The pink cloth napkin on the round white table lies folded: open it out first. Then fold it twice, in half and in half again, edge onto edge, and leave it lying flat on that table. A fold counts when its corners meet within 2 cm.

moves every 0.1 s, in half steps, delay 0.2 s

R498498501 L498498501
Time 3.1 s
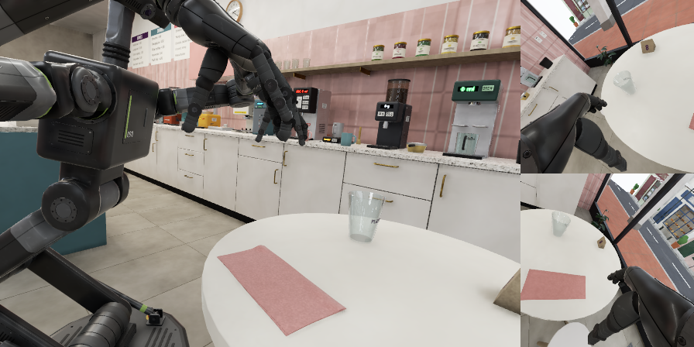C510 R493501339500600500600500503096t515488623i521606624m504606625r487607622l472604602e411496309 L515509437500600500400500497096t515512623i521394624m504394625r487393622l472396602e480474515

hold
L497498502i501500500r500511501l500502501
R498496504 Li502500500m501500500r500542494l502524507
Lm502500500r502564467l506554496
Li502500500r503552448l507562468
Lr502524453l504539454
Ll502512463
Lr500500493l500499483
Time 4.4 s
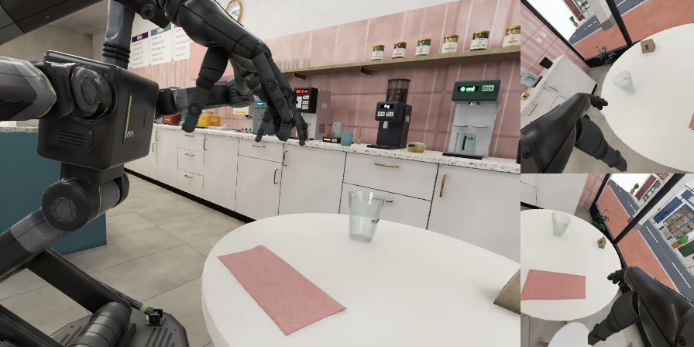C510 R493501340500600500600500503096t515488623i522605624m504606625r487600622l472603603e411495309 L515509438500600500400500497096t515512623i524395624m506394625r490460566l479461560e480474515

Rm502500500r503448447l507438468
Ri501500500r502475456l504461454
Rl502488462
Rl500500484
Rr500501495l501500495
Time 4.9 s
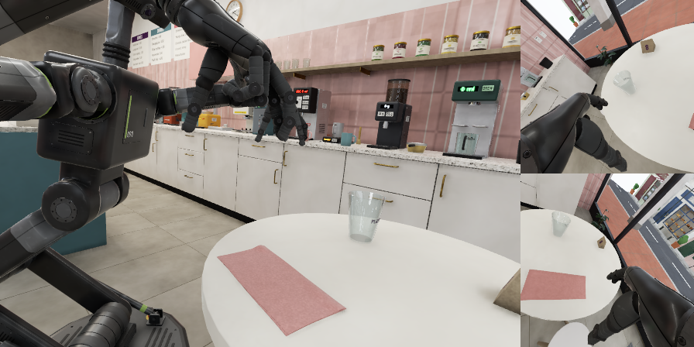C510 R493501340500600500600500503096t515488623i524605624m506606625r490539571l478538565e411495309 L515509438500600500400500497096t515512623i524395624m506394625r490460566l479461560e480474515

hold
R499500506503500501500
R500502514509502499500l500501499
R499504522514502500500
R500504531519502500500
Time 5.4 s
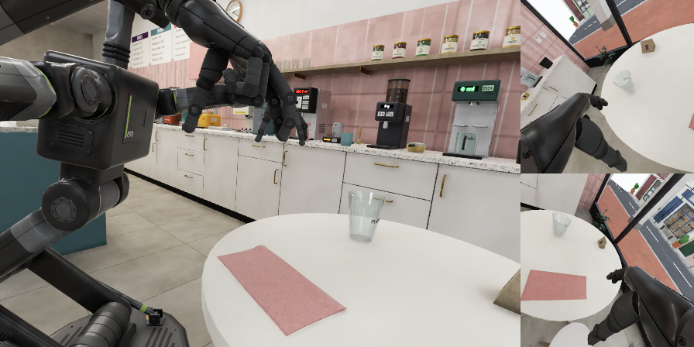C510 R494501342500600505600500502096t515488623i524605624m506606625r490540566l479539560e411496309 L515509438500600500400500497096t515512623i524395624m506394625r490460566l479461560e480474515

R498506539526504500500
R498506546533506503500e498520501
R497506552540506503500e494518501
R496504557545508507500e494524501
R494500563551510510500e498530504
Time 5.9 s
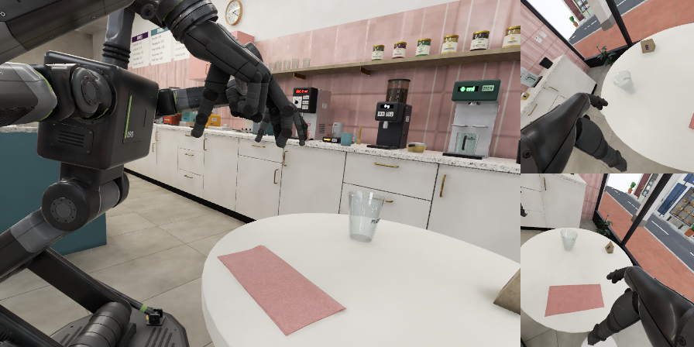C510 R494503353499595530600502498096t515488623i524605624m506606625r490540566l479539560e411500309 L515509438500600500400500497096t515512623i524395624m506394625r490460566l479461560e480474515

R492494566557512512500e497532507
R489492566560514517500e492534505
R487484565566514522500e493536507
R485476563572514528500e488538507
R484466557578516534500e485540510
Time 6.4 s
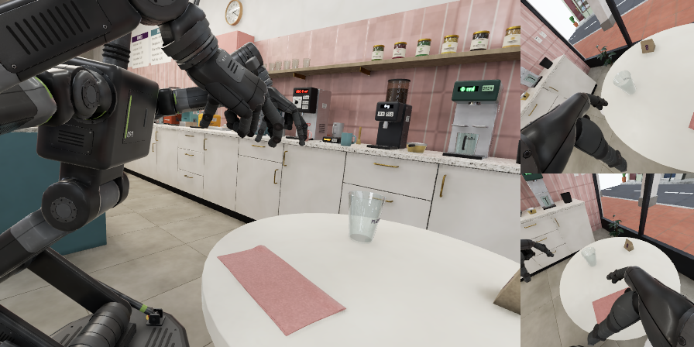C510 R491500374492559580597523492096t515488623i524605624m506606625r490540566l479539560e410508311 L515509438500600500400500497096t515512623i524395624m506394625r490460566l479461560e480474515

R483458548582516541500e483542511
R486454537584516547500e480544513
R490450525587514552500e476542515
R492448510590512557500e473542517
R494450494593510565500e470544519
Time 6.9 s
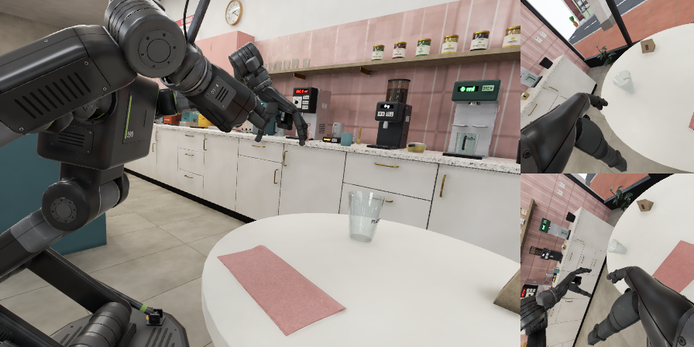C510 R488487384496489599581558510096t515488623i524605624m506606625r490540566l479539560e405519314 L515509437500600500400500497096t515512623i524395624m506394625r490460566l479461560e480473515

R499454479596506570500e467542519
R504462465598502573500e463540521
R508472452602496575500e461538524
R513470445600496565500e467534523
R527448445587502540500e500526514
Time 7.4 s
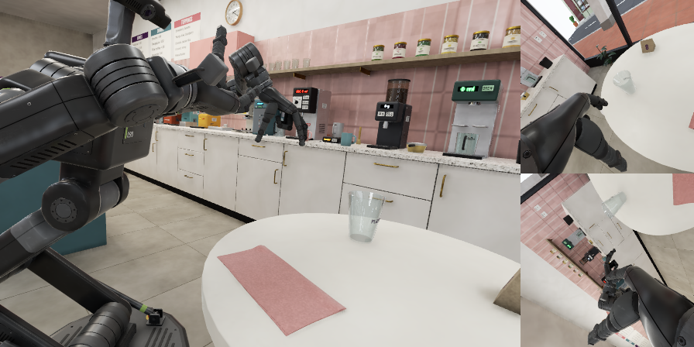C510 R491473375535422552536563569096t515488623i524605624m506606625r490540566l479539560e395530319 L515509438500600500400500497096t515512623i524395624m506394625r490460566l479461560e480474515

R544430449574510520500e535518507
R552436451566514515500e547512504
R554454450565514521500e549510502
R555472456560512528500
R554492466555510534500
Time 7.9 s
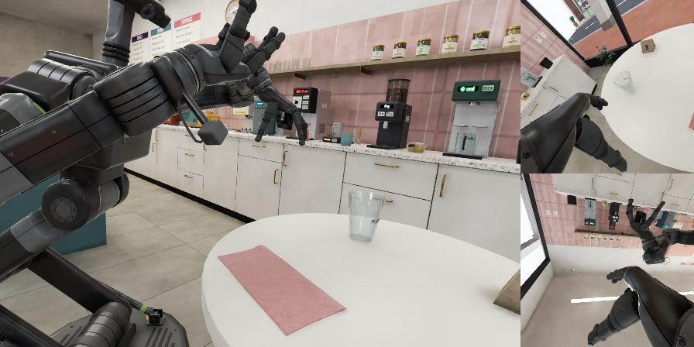C510 R505459355561423483532504595096t515488623i524605624m506606625r490540566l479539560e403534321 L515509438500600500400500497096t515512623i524395624m506394625r490460566l479461560e480474515

R554508478551506539500e546496502
R553524490545504545500e546494502
R547536504537500548500e546492502
R538530512523502544500e548484498
R528514515506506539500e551472494
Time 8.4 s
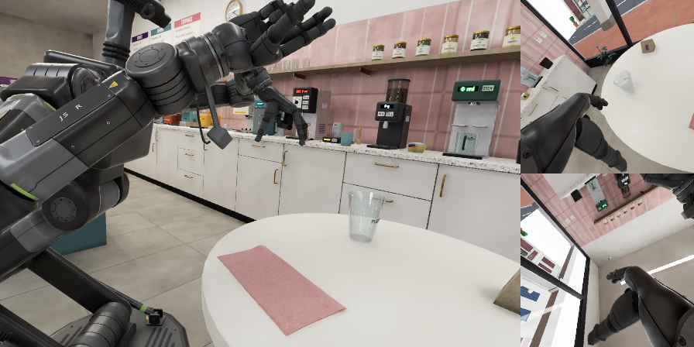C510 R519465350581462455539479590096t515488623i524605624m506606625r490540566l479539560e415533322 L515509438500600500400500497096t515512623i524395624m506394625r490460566l479461560e480474515

R520502516492508536500e549462491
R511502517485506536500e546458490
R505510516487504536500e537460491
R507550512513498546500
R510596508546496558500e503480493
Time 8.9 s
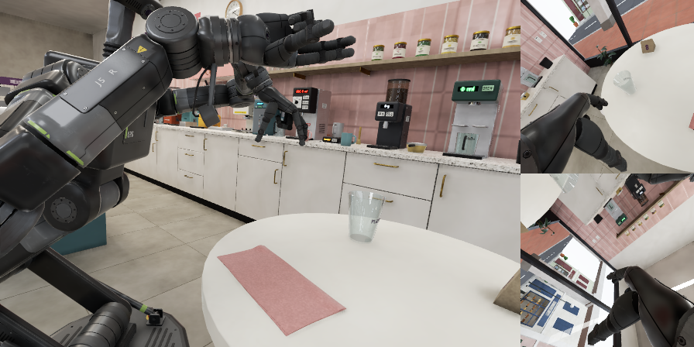C510 R526472354587495451549500587096t515488623i524605624m506606625r490540566l479539560e428524320 L515509438500600500400500497096t515512623i524395624m506394625r490460566l479461560e480474515

R504620510564502564500e496490493
R493614511563508562500e493490493
R482604513557510561500e493488493
R474590514552514557500e494490494
R469580515546516554500e495492496
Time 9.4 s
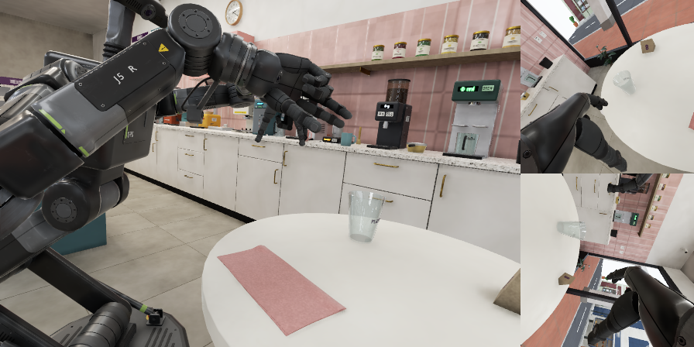C510 R524505357567566465558483580096t515488623i524605624m506606625r490540566l479539560e428520318 L515509437500600500400500497096t515512623i524395624m506394625r490460566l479461560e480474515

R466568514541518550500e495492496
R465558512536518546500e495492496
R465548512531518542500e498494497
R467538511526516538500e498494497
R469530507520514532500e499494498
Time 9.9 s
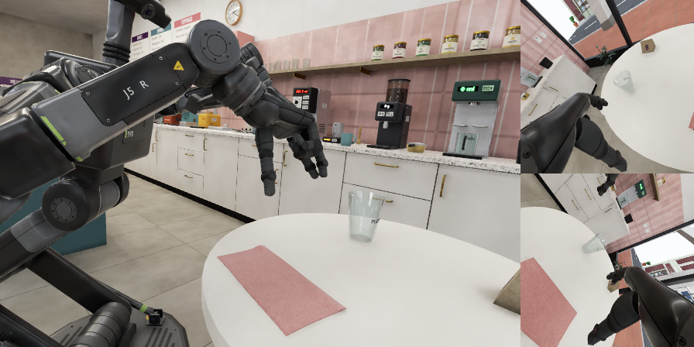C510 R513524361525596487577488562096t515488623i524605624m506606625r490540566l479539560e426518317 L515509437500600500400500497096t515512623i524395624m506394625r490460566l479461560e480474515

R474522507515512528500e499496498
R478516507514510522500e499496498
R483512506511510517500
R486508504507508515500
R492502503
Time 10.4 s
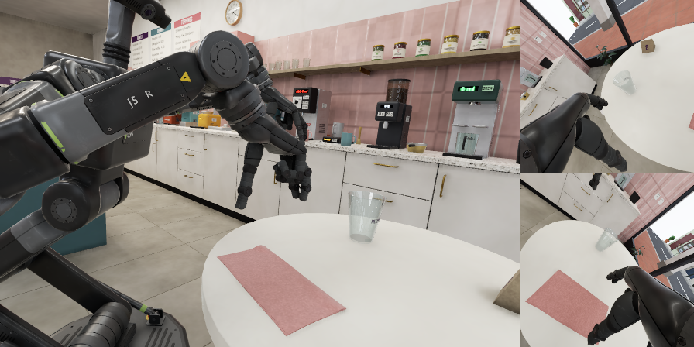C510 R507530363502600499585499553096t515488623i524605624m506606625r490540566l479539560e425517316 L515509438500600500400500497096t515512623i524395624m506394625r490460566l479461560e480474515

R495500503501500502500
R497498502
R498496501500500500500
hold
hold
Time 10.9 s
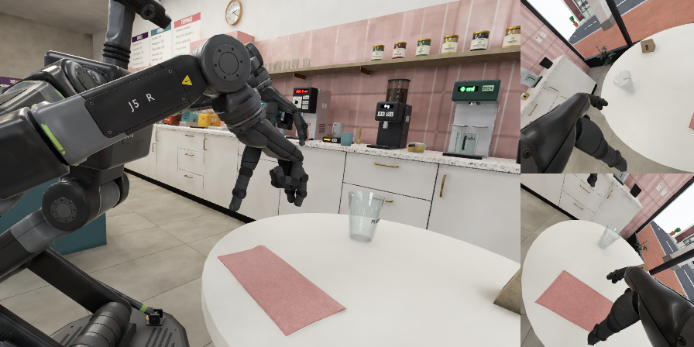C510 R506531363500600500585500552096t515488623i524605624m506606625r490540566l479539560e426517316 L515509438500600500400500497096t515512623i524395624m506394625r490460566l479461560e480474515

hold
R498496504
hold
R497496502
R497496502
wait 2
R501522506t500504501i500493501m500496500 L477512493499494498500t500496501i500507501m500504500
R505546508t500510501i500487501m500490500 L452528483497488499500t500490501i500513501m500510500
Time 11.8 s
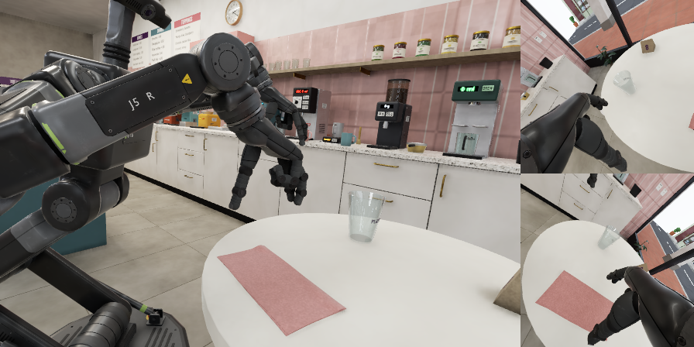C510 R506530363500600500585500552096t515488623i524605624m506606625r490540566l479539560e426517316 L515509438500600500400500497096t515512623i524395624m506394625r490460566l479461560e480474515

R506562510t500511501i500486501m500488500 L434542473497484499500t500489501i500514501m500512500e501488468
R508568509t500512500i500488500m500488500 L424548470496480500500t500487500i500511500m500512500e498472459
R506564510t500512500i500489500m500488500 L420548470496480500500t500488500i500511500m500512500e497472450
R506560510t500513500i500489500m500488500 L418550471496480500500t500487500i500511500m500512500e495472444
R507552507t500513500i500490500m500488500 L423548471496482500500t500487500i500510500m500512500e497486438
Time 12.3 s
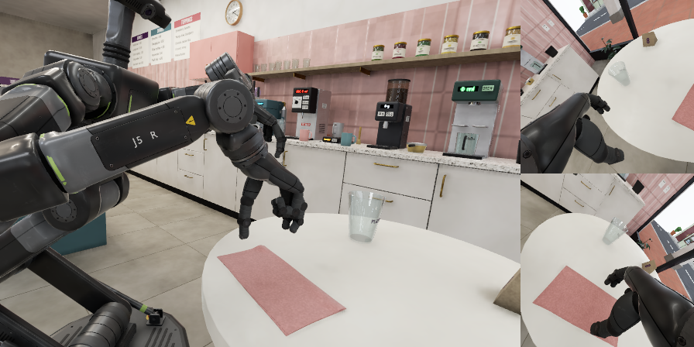C510 R508549366500600500585500552066t515505624i524585626m506588625r490540566l479539560e423524318 L495522429501600497402500480066t515494624i524415626m506412625r490460566l479461560e480470506

R505544508t500505500i500495500m500495500 L428544472494484499500t500495500i500505500m500505500
R503532508t500503500i500497500m500495500 L440538479497486499500t500497500i500503500m500505500
R501520506t500503500m500496500 L454526484497490499500t500502500i500501500m501500500
Rt500505499i500496499m500497499r500500499 L476512492t500494499i500504499m500504499l500500499
R498500501t500501500i500499500m500498500r500500499 L493502500500498500500t500499500i500501500m500502500l500500499
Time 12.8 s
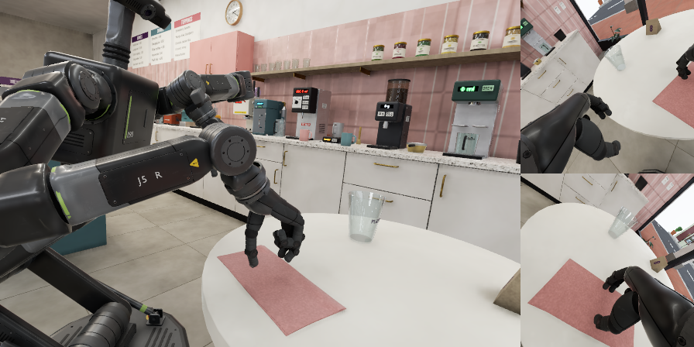C510 R510558367500600500585500552049t515514624i524577626m506579625r490540566l479539560e422529320 L480532423503600493405501468050t515486624i524423626m506421625r490460566l479461560e480472491

Rt500504500i500498500m500497500 Lt500495500i500502500m500503500
Rt500500501i500502500m500500501r500500501 Lt500489499i499505500m500506499r500499498l500500498
L498498501t500499500i500499500m501500500r500500501l500500501
Rm500501500 Lm500499500r500500501
Rt500499500 L497498502t500506501m500497501
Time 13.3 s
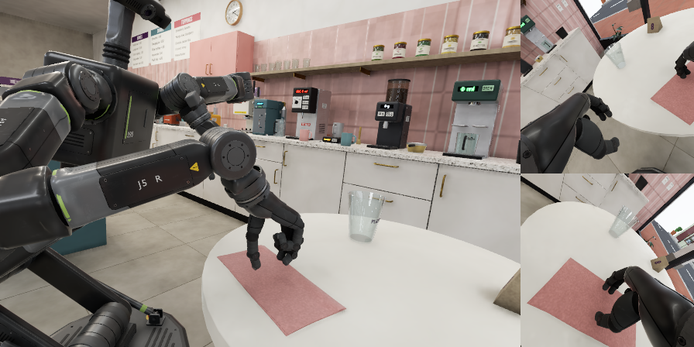C510 R510559367500600500585500552044t515517625i524577625m506577626r490540566l479539560e422529320 L480533422503600494406500467038t515479624i523426625m507425625r490460565l478461559e480472490

L497496502
L497496502
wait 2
R499498503
R499502503
R498506501
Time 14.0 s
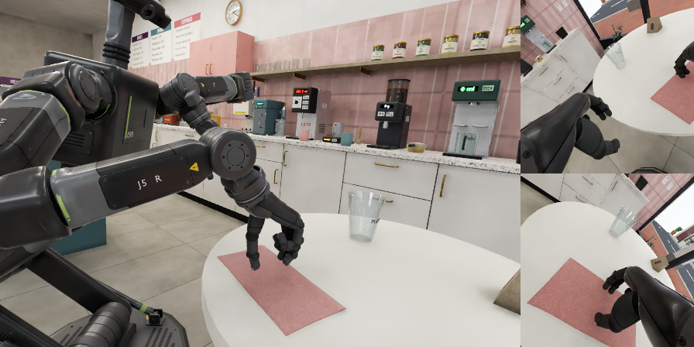C510 R510559367500600500585500552045t515517625i524577625m506576625r490540567l479539560e422529320 L479533422503600494406500467045t515483625i524423625m506423625r490460566l478461560e480472490

R498508501
R498506501
R498506504
R498506504
R498506501
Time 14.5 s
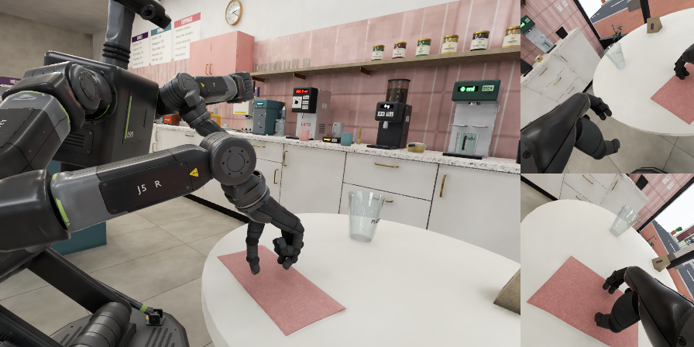C510 R510561367500600500585500552045t515517625i524577625m506576625r490540567l479539560e422530321 L479533422503600494406500467045t515483625i524423625m506423625r490460566l478461560e480472490

R498506501
R498506501
R498506501
R499506503
R499506503
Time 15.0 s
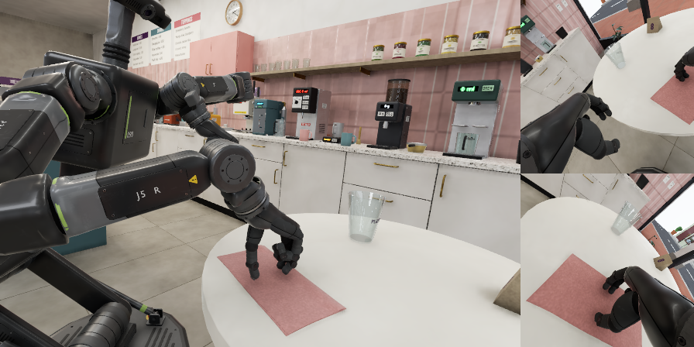C510 R510564367500600500585500552045t515517625i524577625m506576625r490540567l479539560e421531321 L479533422503600494406500467045t515483625i524423625m506423625r490460566l478461560e480472490

R498506501
R498506501
R498498501
hold
Rm501501500
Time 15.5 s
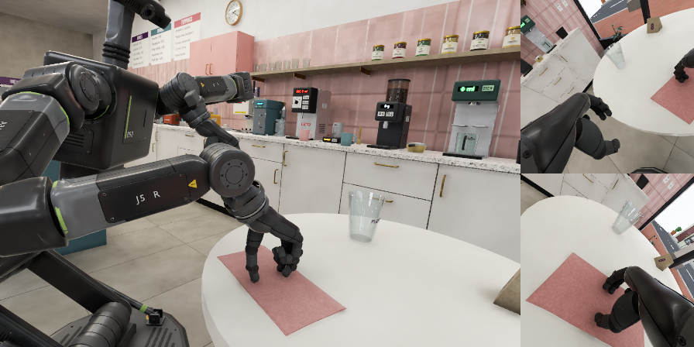C510 R510565367500600500585500552045t515517625i524577625m506576625r490540567l479539560e421531321 L479533423503600494406500467045t515483625i524423625m506423625r490460566l478461560e480472490

hold
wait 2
R500498507
R504500526t499500499
R512500545m499501500
R513500555
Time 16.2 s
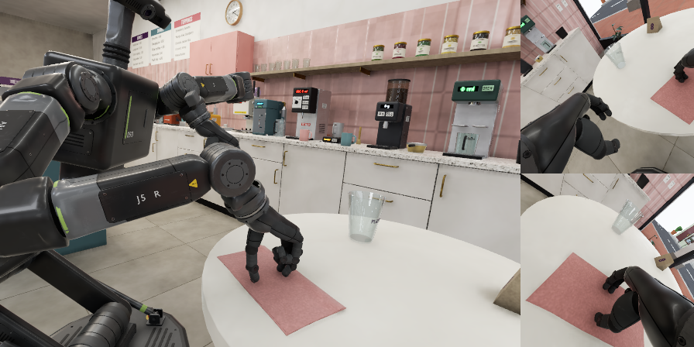C510 R510565368500600500585500552045t515517625i524577625m507577625r490540567l479539560e422532322 L479533422503600494406500467045t515483625i524423625m506423625r490460566l478461560e480472490

R513500555
R512500549t501500501m500501501
R507500538
R503500519i500500501
hold
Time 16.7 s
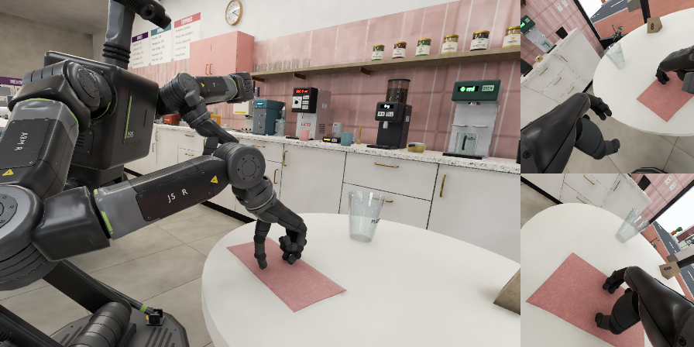C510 R514565382500600500585500552046t515516624i524577625m506577625r490540567l479539560e431538329 L479533423503600494406500467045t515483625i524423625m506423625r490460566l478461560e480472490

hold
hold
R501482487500498500500i500501500 L508514486
R505468473500494500500m501501500 L519534467
R509470459500490500500 L527546452e501546460
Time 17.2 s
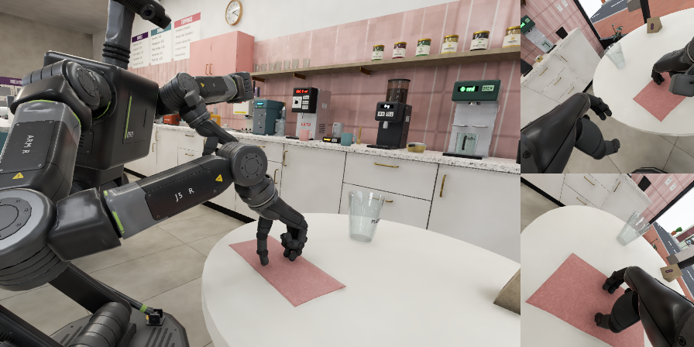C510 R515563380500600500585500553046t515517625i523577626m506578626r490540567l479539560e431537329 L481535420503600494406500467045t515483625i524423625m506423625r490460566l478461560e480473489

R510484449502488499500m500499500 L531554445e501578457
R510492444502486499500 L533558444501500497500e496588453
R510496444502486499500 L532560442502498496500e488590446
R510498444502486496500 L532556442504498495500e479590444
R511500446504486495500 L530552446504498495500e471586447
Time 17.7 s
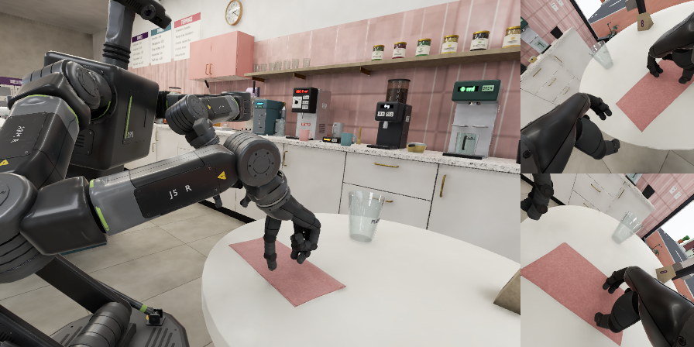C510 R518560367501600501578499562046t515517625i523577626m506577626r490540567l479539560e430532324 L489549406503600495406501466045t515483625i524423625m506423625r490460566l478461560e479492477

R509500454502488496500 L525542456501500494500e471574457
R505498466502490496500 L517530471501500494500e469580470
R502498485 L507514489e478560483
hold
hold
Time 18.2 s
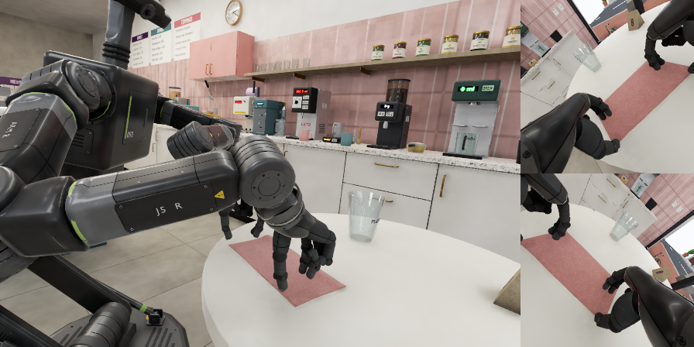C510 R520561356504600504572494569046t515517625i523577626m506577626r490540567l479539560e429530323 L495560396506600499406505466045t515483625i524423625m506423625r490460566l478461560e472512467

hold
R498506501 L499510503500498500500
R498516501497500499500 L499520503e491520496
R498516501 L499514503e492518495
R498510501
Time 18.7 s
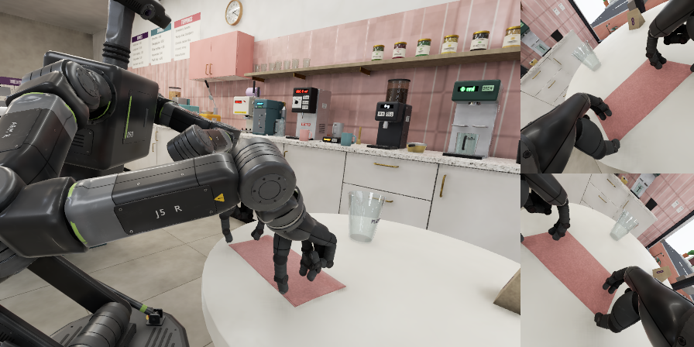C510 R520563356504600503572495569046t515517625i523577626m506577626r490540567l479539560e429530323 L495563396506600499407505465045t515483625i524423625m506423625r490460566l478461560e471515467

R498504501
hold
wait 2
R497498502 L498498501
R497502502 L498502501
R498504501 L498504501
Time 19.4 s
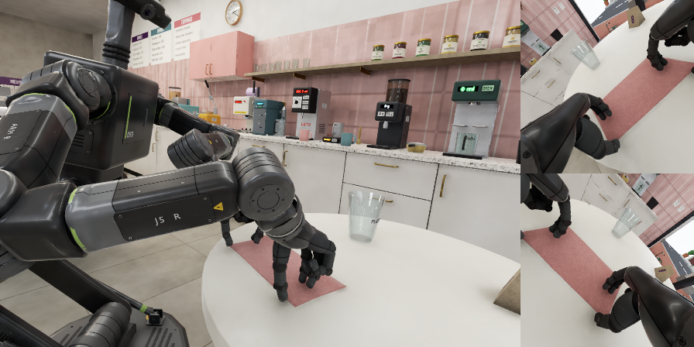C510 R520564356504600503572495569046t515517625i523577626m506577626r490540567l479539560e428531323 L495563396506600499407505465045t515483625i524423625m506423625r490460566l478461560e471516467

R498496501 L498496501
hold
hold
hold
hold
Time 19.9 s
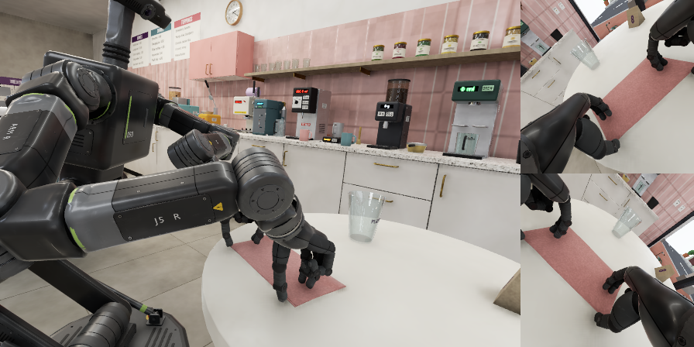C510 R520564356504600503572495569045t515517625i523577626m506577626r490540567l479539560e428531323 L495563396506600499407505465045t515483625i524423625m506423625r490460566l478461560e471516467

hold
R499498503
L499502503
L499506503
L498506501
L497506502
L497508502
L498498501
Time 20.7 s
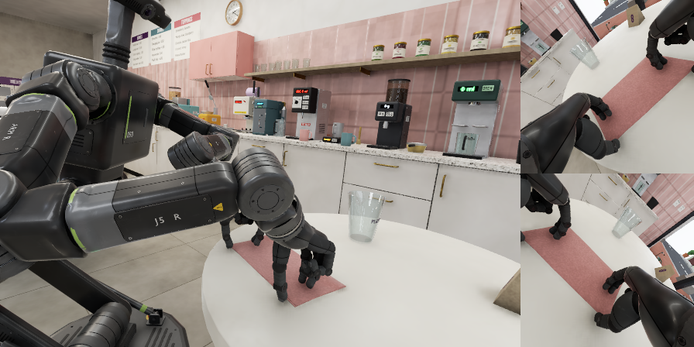C510 R520565356504600503572495569045t515517625i523577626m506577626r490540567l479539560e428531324 L495565396506600499407506465045t515483625i524423625m506423625r490460566l478461560e470517467

hold
hold
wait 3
Rt499501499
R499498503496500505500 L499498503497500507500
R499500503491500508500 L499498503496500512500
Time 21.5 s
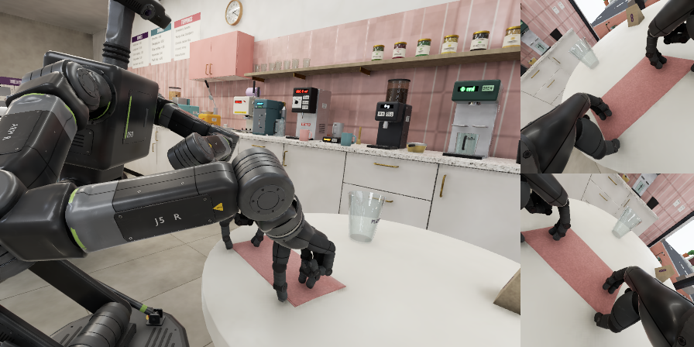C510 R520565356504600503572495569045t515517625i523577626m506577626r490540567l479539560e428531324 L495565396506600499407505465045t515483625i524423625m506423625r490460566l478461560e470517467

R499498503493500507500t500499500
L499498503
hold
Rm500501499
Ri500499499
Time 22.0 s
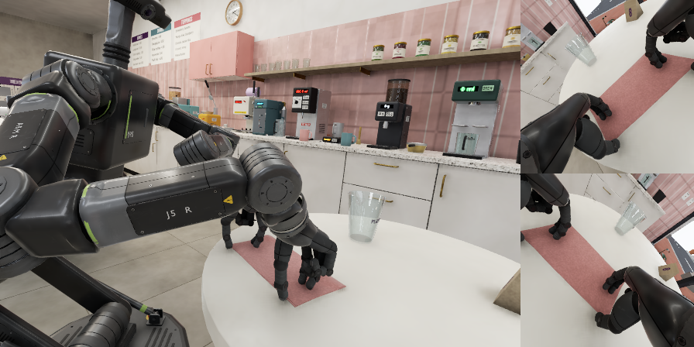C510 R520565356499600499572501570046t515517624i523577626m506577625r490540567l479539560e431530324 L495565396501600497406500465045t515483625i524423625m506423625r490460566l478461560e471517468

hold
hold
Ri501500500
R499498503
hold
hold
Rm500500501
hold
Ri500501501
R498498501
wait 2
R499498503t500505501i500494500m500495500 L502498503t500493500i500505500m500505500
R503498505 L505498504
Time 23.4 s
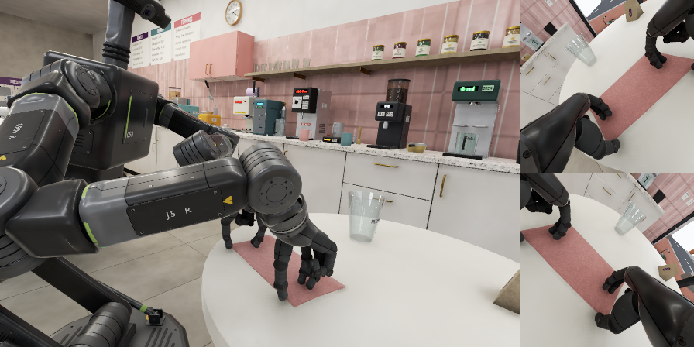C510 R520565356499600499572501570045t515517624i524577626m506577625r490540567l479539560e431531324 L495565396501600497406500465045t515483625i524423625m506423625r490460566l478461560e471517468

R504498507t500505500i500493500m500495500 L505498504498500501500i500505500m500505500
R503498508t500505500i499493500m500495500 L504498502t500495500i500505500m500505500
R501498506498500501500t500506500i499493500m500495500 L502498503t500495500i500505500m500505500
R503498505i500493500m500495500 L502498503t500495500i500505500m500505500
R503500505498500501500t500505500i500493500m500495500 L505498504t500495500i500505500m500505500
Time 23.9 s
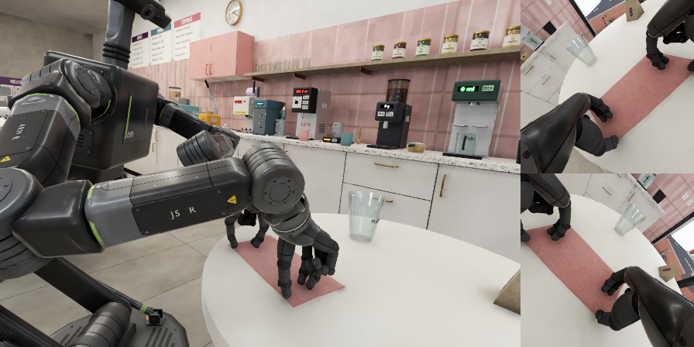C510 R521565358499600499572502570029t515524625i524567626m506569625r490540567l479539560e432531325 L497565397500600496406499465028t515474625i524431625m506431625r490460566l478461560e471517469

R503500505t500506500i500493500m500495500 L505498504t500495500i500505500m500505500
R503500505498500501500t500506500i500493500m500495500 L505498504t499495500i500505500m500505500
R503500505t500506500i500493500m500495500 L505498504499500503500t499495500i500505500m500505500
R503500505497500502500t500506500i500493500m500495500 L505498504t500495500i500505500m500505500
R501500506t500506500i500492499m500495500 L505498504t500494500i500505500m500505500
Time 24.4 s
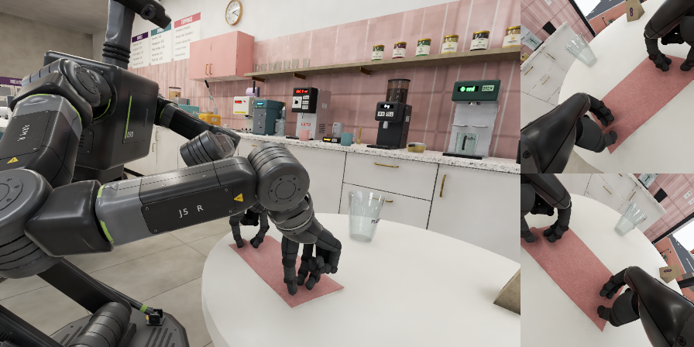C510 R523565359498600498572503570014t515531625i524558626m506562625r490540567l479539560e434531326 L499565397500600496406499465015t515468625i524438626m506438625r490460566l478461560e472517470

R501500506497500502500t500506500i500492499m500495500 L505498504t500494500i500506500m500505500
R504498507497500502500t500506500i500494499m500495500 L505498504499500503500t500494500i500506500m500505500
R504498507495500503500t500506500m500495500 L505498504498500504500t500494500i500506500m500505500
R504498507t500508499m500495500 L505498504t500493499i500506499m500505500
R501498506498500501500m500495500 L502498503498500501500i500506499m500505500
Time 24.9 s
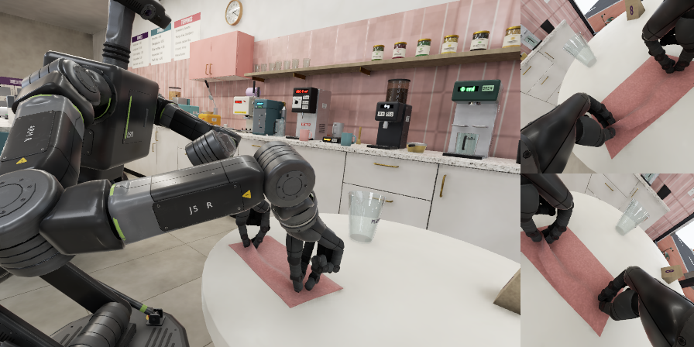C510 R524565360495600495572507569000t515539625i525548625m506553625r490540567l479539560e437531328 L500565398497600496406496465000t515460625i524447626m506446625r490460566l478461560e472517471

R499498503t500507499m500495500 L501498502499500503500t500495499m500506500
Rt501506498i498498500m500499499r500500499 Lt500494498i499503499m500502499
Rt501512496i497494498m499495497r500500497l500500498 Lt501487496i498505498m499505497r500500498l501500498
Rt502519493i496491496m499492496l501500497 Lt501480493i497508497m499507495r500500497l501500497
Rt501519493i497491496r500500497 Lt502478493i497508497m499509496
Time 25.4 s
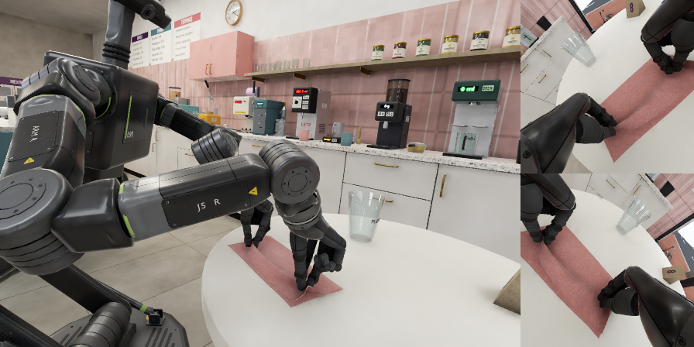C510 R524565360495600494572508569000t515543625i524549625m506550625r490540566l478539559e438531328 L501565398496600495406494465000t515461626i524451625m507449626r490460566l479461560e472517471

Rr500500497l501501497 L498498504r500500497l501500497
Rr500500497 Lr500500497
Rr500500497l500500498 Ll501500498
Rr500500497l500500498 Lr500500497l500500498
Rl500500498 Ll500500498
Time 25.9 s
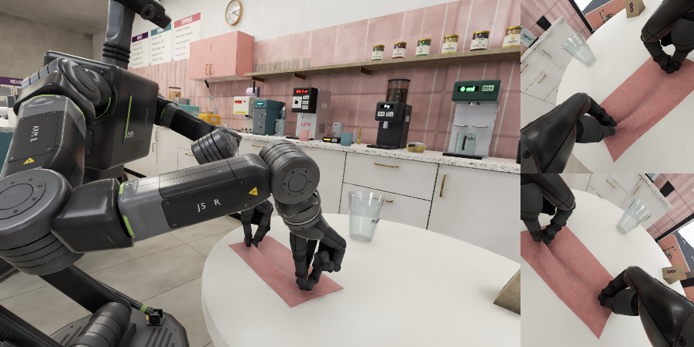C510 R524565360495600494572508569000t515545625i524549625m506549626r490540561l479540555e438531328 L501565398496600495406494465000t515460626i524450626m507449626r490460561l479461555e472517471

Rr500501497l500501498 Lr500499497l500500498
Rt502516494i497492497m500493496 Ll500499498
R498494501t501504498i500501500m500502499r500500501l500500501 Lr500499498
R496492500t500486501i501515502m500515501 Lr500499498
R494490499t500478500i500524500m501525500r500500506l500498506 Ll500499499
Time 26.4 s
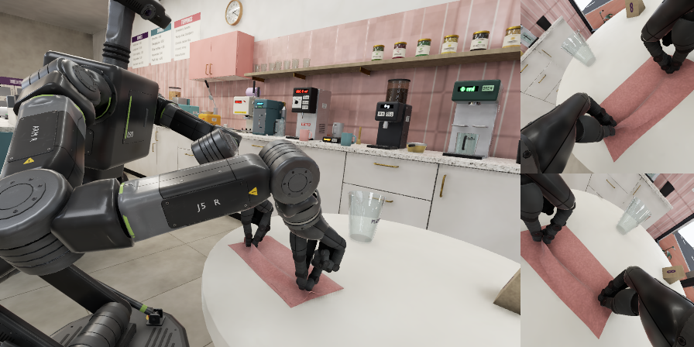C510 R524565360495600494572508569000t515545625i524550626m507550626r490540558l478541553e438531328 L501565398496600495406494465000t515460626i524450626m507449626r490459558l479460552e472517471

R494490499t500475500i500524501m500520501r500500505l500499504 Lr500499499
R493490497503500498500t500481499i499516498m500515499l500500503 Lr499499499l500499499
R492492495505500497500t500490499i500509498r500500502l501500502 Ll500499499
R491494494506500494500i500504499r500500502 Lr499498499
R491494494507500493500
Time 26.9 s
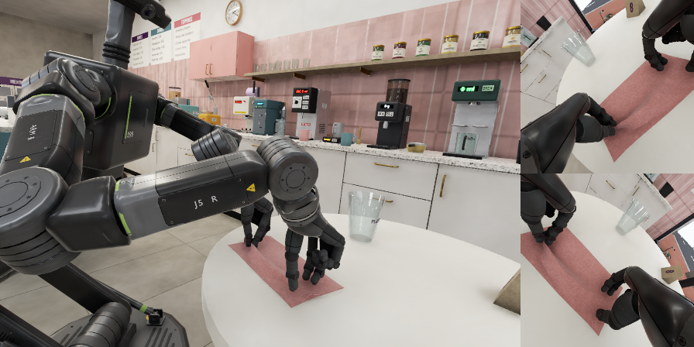C510 R523563360496600495572506570040t515519625i524574626m506574626r490540564l478540558e436531327 L501565398496600495406494465000t515460626i524450626m507449626r490458556l478459551e472517471

R492496495507500493500l500500501
R492498495506500494500
R492498495
R492498495503500498500
R493500497502500496500
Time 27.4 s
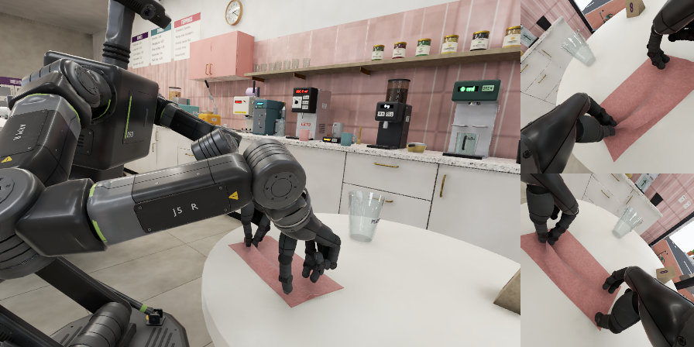C510 R521563358501600501572498570045t515517624i524577626m506577625r490540566l479539560e431531325 L501565398496600495406494465000t515460626i524450626m507449626r489457556l478458551e472517471

R492502495502500496500
R493502497
R493502497
hold
R498498501
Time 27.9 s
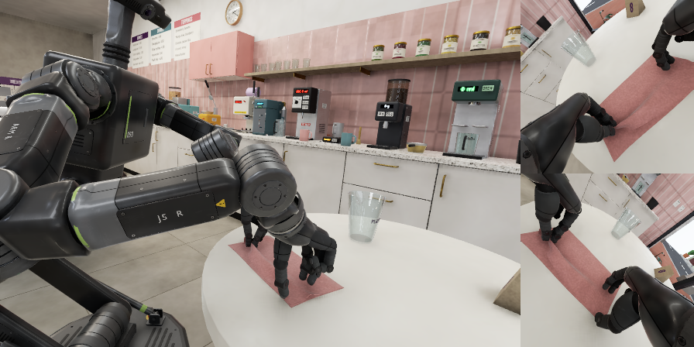C510 R520564357503600503572495570045t515517624i524577626m506577625r490540566l479539560e428531324 L501565398496600495406494465000t515460626i524450626m507449626r489457556l478458551e472517471

hold
hold
R498498501
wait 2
R498502501
R498504501
R499504503
R498498501 L498498501
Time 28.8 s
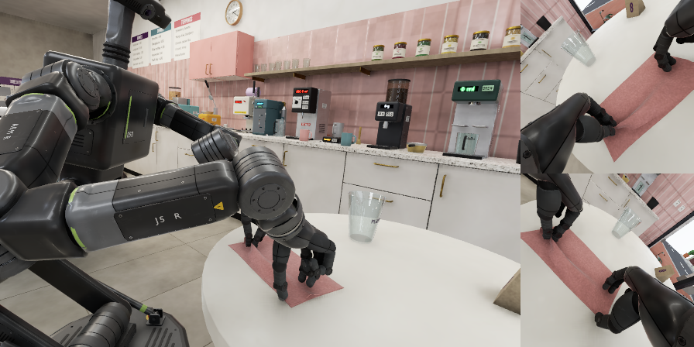C510 R520565356503600503572495570045t515517624i524577626m506577625r490540566l479539560e428531324 L501565398496600495406494465000t515460626i524450626m507449626r489457556l478458551e472517471

hold
hold
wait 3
R499498503498500504500
R500498504494500506500
R500498504495500503500
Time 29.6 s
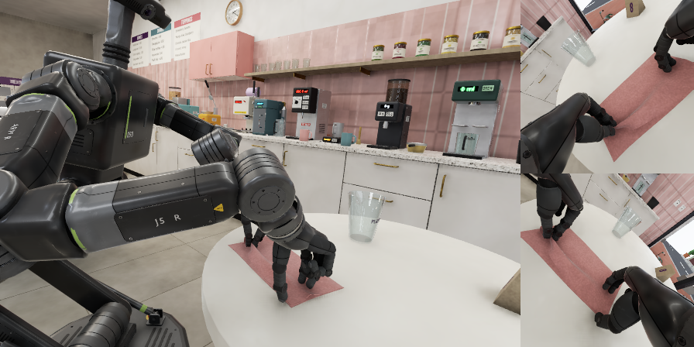C510 R520565356502600503572497570045t515517624i524577626m506577625r490540566l479539560e429531324 L501565398496600495406494465000t515460626i524450626m507449626r489457556l478458551e472517471

hold
hold
hold
R498496501498500501500
R498496501498500504500
hold
